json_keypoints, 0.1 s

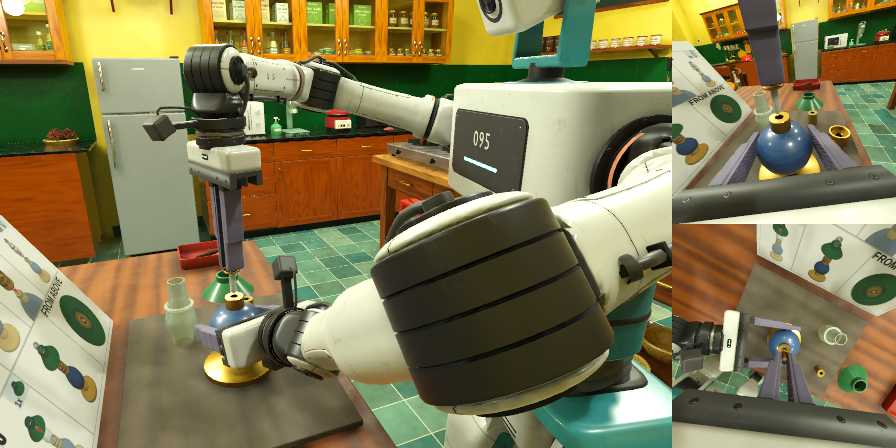R 492 -45 191, 0 0 -100, 54 -84 0, 11. L 503 -63 77, 47 -81 -34, -86 -50 0, 85. Base. Camera 414 558 435, -12 -94 -31, -99 13 -1
{"right": {"points": [492.0, -44.9, 311.0, 484.0, -31.8, 191.0, 500.5, -57.9, 191.0]}, "left": {"points": [446.6, 34.7, 118.1, 457.7, -89.4, 77.4, 548.8, -36.3, 76.9]}, "base": [0.0, 0.0, 0.000]}

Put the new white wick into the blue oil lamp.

{"right": {"points": [491.8, -44.8, 306.5, 485.1, -33.5, 186.5, 499.5, -56.2, 186.5]}, "left": {"points": [446.7, 34.4, 118.3, 461.9, -87.2, 77.3, 544.8, -38.9, 77.1]}}
